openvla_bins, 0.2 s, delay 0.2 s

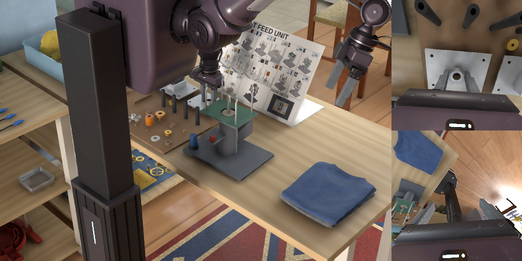R 333 -91 1412, -36 85 39, -2 41 -91, 110. L 49 -110 2189, 1 84 55, -70 -38 60, 38. Base. Camera 1914, -1 -83 -55

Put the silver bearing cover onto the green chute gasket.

128 128 128 128 128 128 255 128 125 126 128 128 128 35 128 128 128
